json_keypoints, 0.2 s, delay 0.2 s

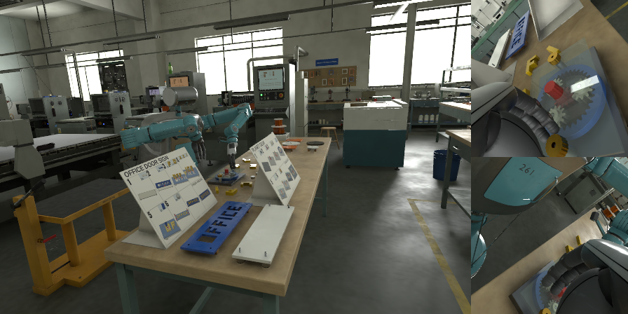R 453 -206 170, 6 6 -100, -43 90 3, 45, tips 15 17 124, 21 77 125, 4 77 125. L 465 57 62, 3 4 -100, -60 80 1, 31, tips 15 -24 124, 21 -70 125, 4 -69 125. Base. Camera 1463 -1292 518, -57 79 -23, 82 57 -6
{"right": {"points": [445.6, -213.5, 289.7, 467.0, -234.9, 169.1, 439.0, -176.6, 171.2], "thumb": [15.2, 16.9, 124.4], "index": [21.1, 76.7, 125.5], "middle": [4.3, 76.7, 125.4]}, "left": {"points": [461.5, 52.7, 182.2, 449.8, 77.6, 62.7, 479.9, 37.0, 62.0], "thumb": [15.0, -23.8, 124.1], "index": [21.2, -69.6, 125.4], "middle": [4.4, -69.2, 125.1]}, "base": [0.0, 0.0, 0.000]}

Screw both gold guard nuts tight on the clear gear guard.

{"right": {"points": [448.6, -231.6, 298.3, 467.7, -255.1, 177.7, 445.8, -194.0, 179.8], "thumb": [15.0, 16.8, 124.4], "index": [20.6, 76.6, 124.8], "middle": [4.2, 77.4, 125.8]}, "left": {"points": [461.9, 53.0, 181.3, 450.2, 78.1, 61.8, 480.0, 37.8, 61.0], "thumb": [14.8, -24.3, 123.9], "index": [21.4, -69.1, 125.1], "middle": [4.3, -69.8, 125.2]}, "base": [-0.1, 0.1, 0.000]}
